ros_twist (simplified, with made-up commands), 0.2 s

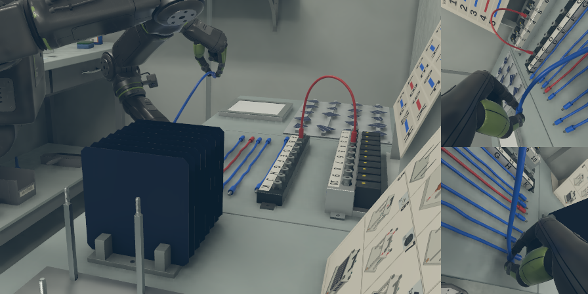R 320 -64 36, -14 -14 -98, 70 -71 0, 0, tips 15 36 124, 17 56 125, 6 44 64, -10 41 57, -22 42 52. L 508 144 192, 21 41 -89, -89 46 0, 0, tips 16 -37 124, 16 -58 126, 7 -45 62, -10 -43 56, -22 -42 51. Base. Camera 212 -1072 391, 24 92 -31, 97 -25 2

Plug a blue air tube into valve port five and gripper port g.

right_twist: {linear: {x: 0.060, y: -0.039, z: 0.068}, angular: {x: 0.42, y: -0.33, z: 0.12}}
right_gripper: {position: 0.000}
right_thumb: {thumb_x: 0.000, thumb_y: 0.000, thumb_z: 0.000}
right_index: {index_x: 0.000, index_y: 0.000, index_z: 0.000}
right_middle: {middle_x: 0.000, middle_y: 0.000, middle_z: 0.000}
right_ring: {ring_x: 0.000, ring_y: 0.000, ring_z: 0.000}
right_little: {little_x: 0.000, little_y: 0.000, little_z: 0.000}
left_twist: {linear: {x: 0.021, y: -0.096, z: -0.027}, angular: {x: -0.61, y: 0.25, z: 0.10}}
left_gripper: {position: 0.000}
left_thumb: {thumb_x: 0.000, thumb_y: 0.000, thumb_z: 0.000}
left_index: {index_x: 0.000, index_y: 0.000, index_z: 0.000}
left_middle: {middle_x: 0.000, middle_y: 0.000, middle_z: 0.000}
left_ring: {ring_x: 0.000, ring_y: 0.000, ring_z: 0.000}
left_little: {little_x: 0.000, little_y: 0.000, little_z: 0.000}
cmd_vel: {linear: {x: 0.000, y: 0.000}, angular: {z: 0.00}}
